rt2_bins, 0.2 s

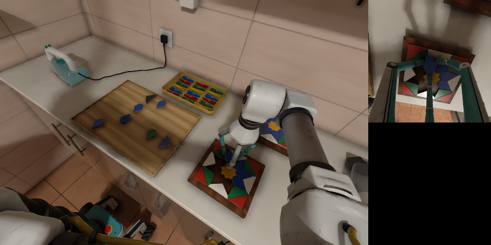R 510 -430 40, 0 0 -100, -29 -96 0, 35, tips 0 -23 199, 21 12 200, -21 12 199. Base. Camera 144 -430 598, 56 31 -76, 54 -84 5

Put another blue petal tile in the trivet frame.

0 127 128 129 128 128 128 225 128 126 129 132 130 129 125 129 129 128 128 128
